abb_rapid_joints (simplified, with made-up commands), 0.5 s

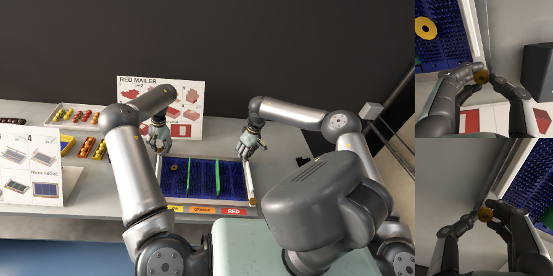R joints 113 2 -130 66 -65 40 32, 628 -67 44, -7 0 -100, -51 86 3, 23, tips 0 -19 145, 23 11 146, 0 22 148, -23 12 145. L joints 114 29 -133 67 -73 32 22, 634 334 43, -6 1 -100, 20 98 -1, 22, tips 0 16 143, 23 -9 143, 0 -23 147, -23 -9 143. Torso joints 670. Base. Camera -83 214 806, 73 -9 -68, -2 -99 11
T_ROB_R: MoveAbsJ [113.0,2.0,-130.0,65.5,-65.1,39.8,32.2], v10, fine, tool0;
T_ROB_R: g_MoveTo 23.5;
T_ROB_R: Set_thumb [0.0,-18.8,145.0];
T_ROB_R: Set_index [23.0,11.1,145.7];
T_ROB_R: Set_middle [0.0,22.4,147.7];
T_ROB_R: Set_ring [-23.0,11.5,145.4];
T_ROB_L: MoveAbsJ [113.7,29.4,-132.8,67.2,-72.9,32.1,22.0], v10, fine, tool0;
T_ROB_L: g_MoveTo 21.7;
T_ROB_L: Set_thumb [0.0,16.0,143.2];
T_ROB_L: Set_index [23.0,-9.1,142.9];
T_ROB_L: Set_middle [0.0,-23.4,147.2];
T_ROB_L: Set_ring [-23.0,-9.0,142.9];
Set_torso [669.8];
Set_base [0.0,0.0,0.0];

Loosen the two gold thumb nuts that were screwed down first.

T_ROB_R: MoveAbsJ [112.9,2.1,-130.1,65.4,-65.0,39.9,32.1], v10, fine, tool0;
T_ROB_R: g_MoveTo 8.2;
T_ROB_R: Set_thumb [0.0,-12.8,143.1];
T_ROB_R: Set_index [23.0,11.0,145.7];
T_ROB_R: Set_middle [0.0,11.0,144.5];
T_ROB_R: Set_ring [-23.0,11.3,145.4];
T_ROB_L: MoveAbsJ [111.0,30.7,-126.5,65.7,-77.6,28.4,73.3], v60, fine, tool0;
T_ROB_L: g_MoveTo 6.7;
T_ROB_L: Set_thumb [0.0,-2.3,135.2];
T_ROB_L: Set_index [23.0,-5.4,142.3];
T_ROB_L: Set_middle [0.0,-3.9,141.0];
T_ROB_L: Set_ring [-23.0,-5.3,142.3];
Set_base [0.0,0.1,0.0];
